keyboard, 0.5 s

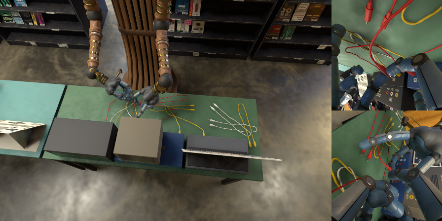R -263 1155 632, 83 40 -40, -17 -49 -86, 0, tips 0 17 152, 17 0 179, 0 -24 111, -17 0 178. L -205 1178 576, -64 75 -17, 77 59 -26, 5, tips 0 12 161, 116 0 177, 0 -12 161, -116 0 177. Base. Camera 2061, -2 91 41, 100 3 0

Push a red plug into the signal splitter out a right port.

R> d10 f6 s7 thumb 0 0 1 L> a1 w1 i4 q15 j7 x5
